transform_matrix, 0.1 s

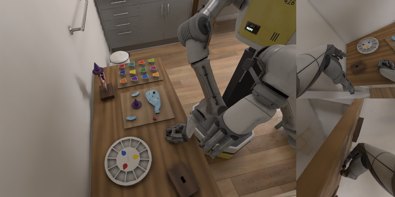R 668 58 10, 70 -57 -42, 63 78 0, 10, tips 15 32 135, 16 69 136, 7 47 80, -11 44 72. L 631 240 277, 0 0 -100, -100 0 0, 104, tips 9 10 133, 25 -112 135, 6 -113 135, -11 -113 131. Camera 886 307 689, -29 -57 -77, -85 52 -7
right matrix: -0.327 0.630 0.704 0.668 0.267 0.777 -0.571 0.058 -0.907 0.001 -0.422 0.010; gripper: 0.010; thumb: 0.015 0.032 0.135; index: 0.016 0.069 0.136; middle: 0.007 0.047 0.080; ring: -0.011 0.044 0.072
left matrix: 0.000 -1.000 -0.002 0.631 -1.000 0.000 0.000 0.240 0.000 0.002 -1.000 0.277; gripper: 0.104; thumb: 0.009 0.010 0.133; index: 0.025 -0.112 0.135; middle: 0.006 -0.113 0.135; ring: -0.011 -0.113 0.131

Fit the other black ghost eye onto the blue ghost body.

right matrix: -0.328 0.630 0.704 0.669 0.266 0.777 -0.571 0.057 -0.907 0.001 -0.422 0.010; gripper: 0.005; thumb: 0.016 0.037 0.135; index: 0.016 0.065 0.136; middle: 0.006 0.047 0.081
left matrix: 0.000 -1.000 -0.001 0.631 -1.000 0.000 0.001 0.240 -0.001 0.001 -1.000 0.277
